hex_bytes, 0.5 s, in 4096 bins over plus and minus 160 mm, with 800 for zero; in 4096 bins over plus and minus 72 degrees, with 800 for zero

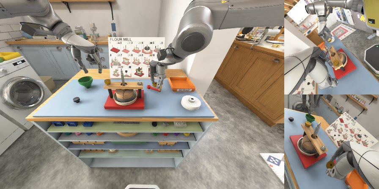R 63 235 367, -1 100 -1, -45 0 89, 12, tips 15 31 134, 16 72 135, 7 47 71, -11 45 63. L -225 188 402, 1 100 1, -100 1 -3, 29, tips 13 -19 134, 17 -82 136, 6 -47 80, -11 -43 72. Camera 380, 0 63 77, 100 0 0

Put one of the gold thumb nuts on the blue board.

799721A367FF7FE8FCFFF8008008007FD7F48018008008008008008008296AE86280480B9E7BCB7F38028068027F37FF80780A8008008007F4
